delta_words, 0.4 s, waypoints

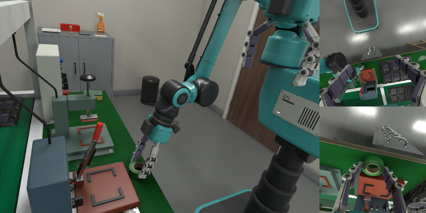R -9 444 498, -31 94 -15, 43 0 -90, 59. L 248 94 421, 0 100 0, 43 0 -90, 116. Camera 468, 5 42 91, 99 -12 0

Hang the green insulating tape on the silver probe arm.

R left 1 up 14 away 2 tipaway 0 close 11 L right 0
